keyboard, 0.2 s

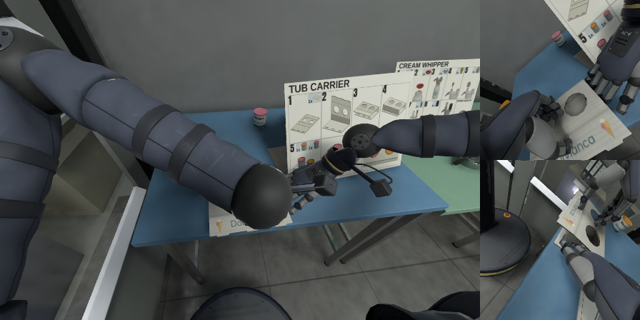R 187 436 260, 14 99 3, -98 14 -13, 31, tips 55 104 74, 27 144 97, 5 156 100, -18 145 97, -42 124 82. L 23 365 213, 0 100 -1, 15 -1 -99, 42, tips 15 -20 124, 21 -77 125, 4 -77 125, -13 -81 121, -27 -82 109. Base. Camera 439, 0 71 70, 100 0 0

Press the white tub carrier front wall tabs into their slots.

R> x15 middle 0 -2 1 little 1 0 0 L> z9 thumb 0 17 2 index 0 -6 0 middle 0 -4 0
